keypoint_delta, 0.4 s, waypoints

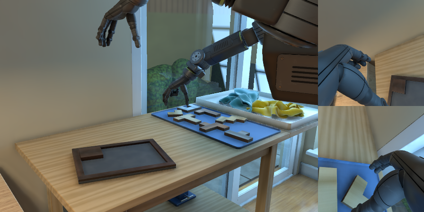R 76 331 1219, 0 100 0, -100 0 -2, 76, tips 13 -5 104, 20 83 105, 5 84 105, -8 34 56, -18 33 50. L -98 60 814, 0 100 0, 88 0 -47, 81, tips 13 10 103, 18 -89 104, 3 -90 105, -11 -90 102, -24 -88 86. Base. Camera 1204, 0 27 96, 100 -1 0

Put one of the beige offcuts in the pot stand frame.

R501522503500500502500500501t500500500m500500500r500500500l500500500 L500500500 B500500500
